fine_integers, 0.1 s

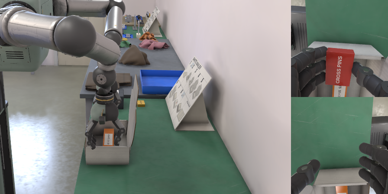R 357 -251 168, 1 0 -100, -100 -1 -1, 61, tips 0 -40 144, 23 38 146, 0 39 147, -23 38 146. L 354 135 129, 0 0 -100, 100 -1 0, 34, tips 0 26 144, 23 -26 146, 0 -26 146, -23 -26 146. Base. Camera 392 -1400 758, 8 93 -35, 100 -7 4
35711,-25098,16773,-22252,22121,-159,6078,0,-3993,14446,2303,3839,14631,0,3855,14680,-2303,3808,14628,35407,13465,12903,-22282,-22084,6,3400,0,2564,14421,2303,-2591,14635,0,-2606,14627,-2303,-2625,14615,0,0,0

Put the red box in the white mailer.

35700,-25077,16765,-22256,22122,-171,6085,0,-4102,14438,2303,3813,14627,0,3822,14677,-2303,3881,14634,36065,8230,13144,-22277,-22118,39,1935,0,49,13363,2303,-1100,14236,0,-1116,14228,-2303,-1230,14219,-11,14,2
